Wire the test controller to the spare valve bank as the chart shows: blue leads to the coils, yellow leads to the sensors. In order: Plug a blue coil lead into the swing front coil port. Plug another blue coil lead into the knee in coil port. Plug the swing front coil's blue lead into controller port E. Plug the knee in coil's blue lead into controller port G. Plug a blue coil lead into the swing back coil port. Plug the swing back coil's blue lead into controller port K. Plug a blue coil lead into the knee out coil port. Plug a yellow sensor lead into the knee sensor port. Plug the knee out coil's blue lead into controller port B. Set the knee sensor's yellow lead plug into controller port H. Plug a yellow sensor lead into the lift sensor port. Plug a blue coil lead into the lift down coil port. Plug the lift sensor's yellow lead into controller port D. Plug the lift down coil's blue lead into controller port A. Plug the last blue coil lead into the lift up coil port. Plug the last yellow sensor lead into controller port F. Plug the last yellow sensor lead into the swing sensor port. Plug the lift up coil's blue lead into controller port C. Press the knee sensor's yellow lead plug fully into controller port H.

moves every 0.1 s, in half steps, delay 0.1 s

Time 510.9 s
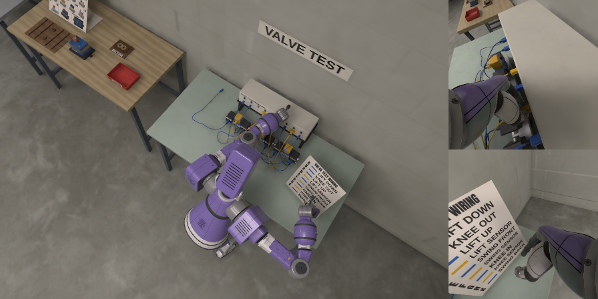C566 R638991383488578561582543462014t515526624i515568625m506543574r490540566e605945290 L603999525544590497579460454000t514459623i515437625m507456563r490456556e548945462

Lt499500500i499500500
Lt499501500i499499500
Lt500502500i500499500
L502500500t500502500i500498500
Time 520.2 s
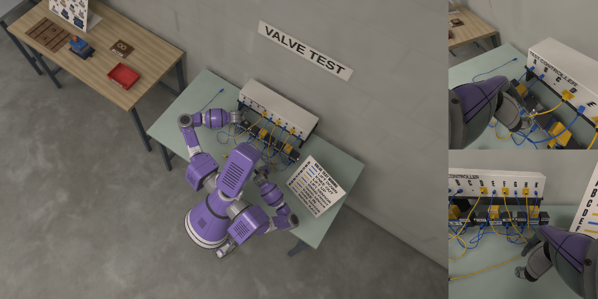C566 R566999447463588529580514558014t515526624i515568625m506543574r490540566e606989357 L544989521558581492543462418015t515474624i515432626m506456573r490460566e457944489

R419536571507466491500e465512566 L400506508495526494500
R419536573507466493500e463508564 L416506507496522496500
R419536575507466493500e459504565 L440506504496516498500
R421532575507466493500e457500565 L462504504498510498500
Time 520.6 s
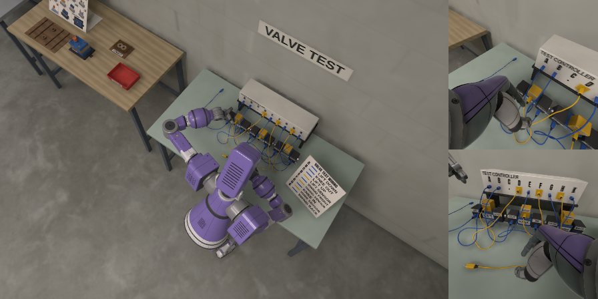C566 R548999462462589524564507577014t515526624i515568625m506543574r490540566e599992371 L525990521558579480527459413014t515474624i515432626m506456574r490460566e436939477

R431532566508472495500e458500557 L482504504
R441530554506478497500
R460526538504486500500 L500500500
R478522520502492500500
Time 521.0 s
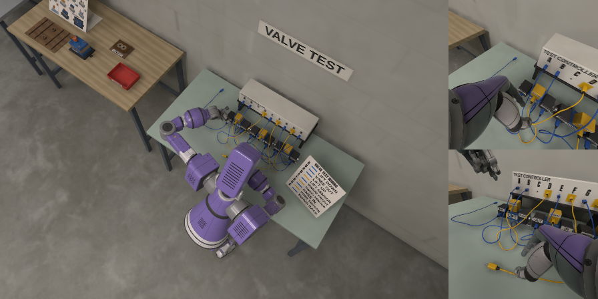C566 R534999475461590520548501588014t515526624i515568625m506543574r490540566e590991384 L521991522558578478524458412014t515474624i515432626m506456574r490460566e432938474

R493514507
R498506502
hold
hold
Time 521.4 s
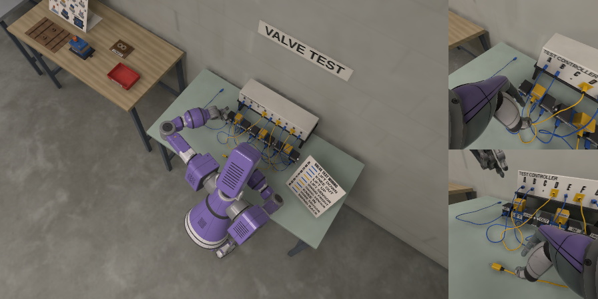C566 R532999477461590519546501589014t515526624i515568625m506543574r490540566e587992386 L521991522558579478524458412014t515474624i515432626m506456574r490460566e432938474

R494506503
R485512508
R473520513
R466528518502500500500
R462532518
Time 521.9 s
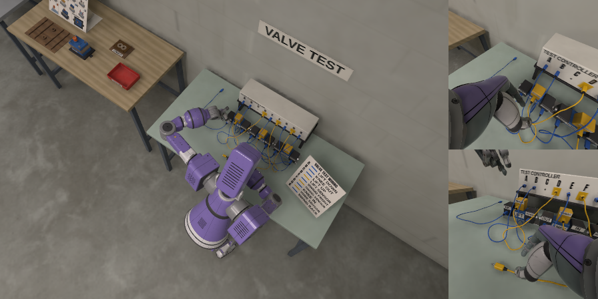C566 R529999478461590519546501589014t515526624i515568625m506543574r490540566e584993387 L521991522558579478524458412014t515474624i515432626m506456574r490460566e432938474

R461536516e463508516
R463538516500498500500
R467540515
R475536513
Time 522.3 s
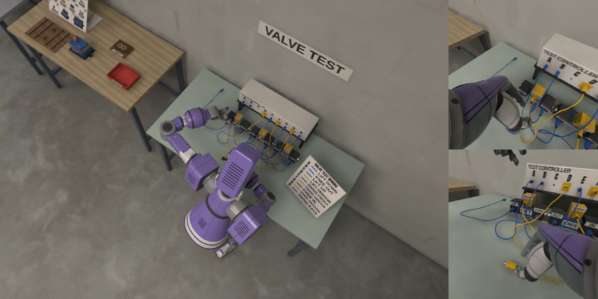C566 R521999482461590520545500589014t515526624i515568625m506543574r490540566e576995390 L521991522558579478524458412014t515474624i515432626m506456574r490460566e432938474

R483530510
R493524507
R498514504
R500508500
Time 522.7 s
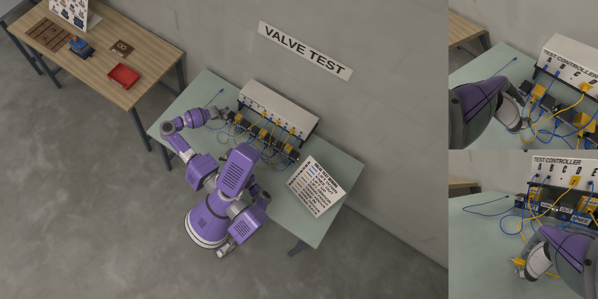C566 R517999484461590519545500589014t515526624i515568625m506543574r490540566e570997391 L521991522558579478524458412014t515474624i515432626m506456574r490460566e432938474

hold
hold
Rt500502500i500498500
Rt501504499i501495499r500500499
Rt501510498i502489497m500500497r500500497
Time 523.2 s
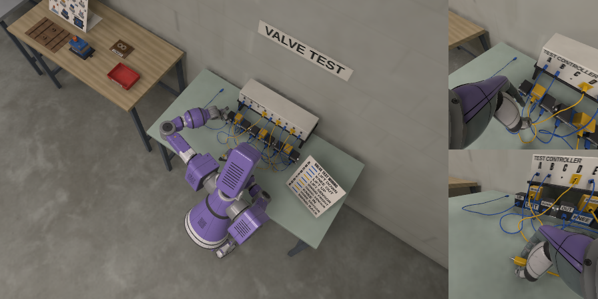C566 R517999484461590520545500589013t515527624i515567625m506543574r490540566e570997391 L521991522558579478524458412014t515474624i515432626m506456574r490460566e432938474

hold
Rt500504499i500497499m500500497r500500497
Rt500505499i500495499m500500497r500500497
Rt501508498i501493498m500500497
